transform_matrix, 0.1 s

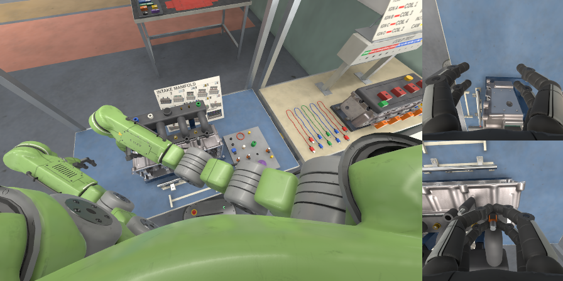R 404 273 279, 0 0 -100, -16 99 0, 0, tips 18 -6 146, 18 7 146, -18 13 147, -18 -12 146. L 336 518 236, 0 -1 -100, 98 18 0, 84, tips 18 50 146, 18 -50 147, -18 -50 147, -18 50 147. Base. Camera 95 -5 920, 45 -7 -89, -14 -99 0
right matrix: -0.987 -0.162 0.004 0.404 -0.162 0.987 0.003 0.273 -0.004 0.002 -1.000 0.279; gripper: 0.000; thumb: 0.018 -0.006 0.146; index: 0.018 0.007 0.146; middle: -0.018 0.013 0.147; ring: -0.018 -0.012 0.146
left matrix: -0.185 0.983 0.000 0.336 0.983 0.185 -0.006 0.518 -0.006 -0.001 -1.000 0.236; gripper: 0.084; thumb: 0.018 0.050 0.146; index: 0.018 -0.050 0.147; middle: -0.018 -0.050 0.147; ring: -0.018 0.050 0.147
base: 0.000 0.000 0.000

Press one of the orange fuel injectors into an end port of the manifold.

right matrix: -0.987 -0.163 0.002 0.405 -0.163 0.987 0.002 0.273 -0.002 0.002 -1.000 0.282; thumb: 0.018 -0.004 0.145; index: 0.018 0.004 0.144; middle: -0.018 0.009 0.145; ring: -0.018 -0.007 0.145
left matrix: -0.185 0.983 0.001 0.335 0.983 0.185 -0.005 0.518 -0.006 0.000 -1.000 0.237
